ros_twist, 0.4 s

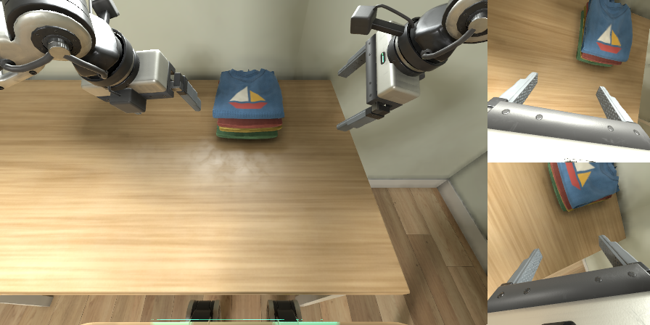R 458 -193 1004, 38 26 -89, 92 -12 37, 104. L 436 143 1005, 44 -17 -88, -9 -99 14, 108. Base. Head 0 54. Camera 113 0 1278, 58 0 -81, 0 -100 0

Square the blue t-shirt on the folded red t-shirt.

right_twist: {linear: {x: -0.130, y: -0.038, z: 0.015}, angular: {x: -0.05, y: 0.06, z: 0.02}}
right_gripper: {position: 0.110}
left_twist: {linear: {x: -0.095, y: 0.068, z: 0.013}, angular: {x: -0.03, y: 0.06, z: -0.01}}
left_gripper: {position: 0.108}
cmd_vel: {linear: {x: 0.000, y: 0.000}, angular: {z: 0.000}}
head: {pan: 0.00, tilt: 0.00}
